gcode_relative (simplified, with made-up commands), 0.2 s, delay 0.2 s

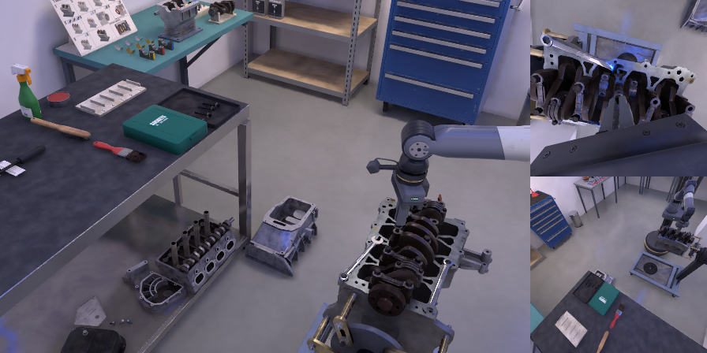R 646 167 1041, 0 0 -100, 46 -89 0, 6. Base. Camera 535 1169 1864, 34 -73 -60, -90 -44 2

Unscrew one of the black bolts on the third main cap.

G91 G1 X-0.4 Y-0.2 Z-2.0 A0.0 B0.0 C0.0 S7.8
